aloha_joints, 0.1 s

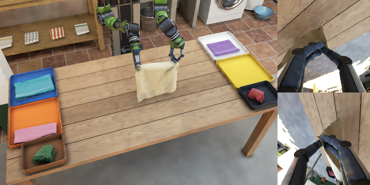R joints -17 5 108 -29 -51 -146, 629 -121 326, 45 -1 -89, -88 18 -44, 0, tips 0 -6 146, 12 3 147, -12 6 148. L joints -17 16 97 -41 -83 -114, 633 137 314, 24 -1 -97, 61 78 15, 0, tips 0 2 145, 12 -9 147, -12 -11 146. Torso joints 830. Base. Camera 1743 -484 1393, -64 21 -74, 32 95 0
[-0.297, 0.287, 1.685, -0.707, -1.451, -1.982, 0.00, 0.000, 0.002, 0.145, 0.012, -0.009, 0.147, -0.012, -0.011, 0.146, -0.292, 0.081, 1.877, -0.510, -0.896, -2.543, 0.00, 0.000, -0.006, 0.146, 0.012, 0.003, 0.147, -0.012, 0.006, 0.148, 0.830, 0.000, 0.000, 0.000]

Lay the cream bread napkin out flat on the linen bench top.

[-0.297, 0.270, 1.605, -0.719, -1.404, -1.904, 0.00, 0.000, -0.005, 0.142, 0.012, -0.002, 0.144, -0.012, -0.008, 0.145, -0.299, 0.036, 1.828, -0.581, -0.792, -2.454, 0.00, 0.000, 0.006, 0.141, 0.012, -0.006, 0.143, -0.012, -0.004, 0.143, 0.830, 0.000, 0.000, 0.000]
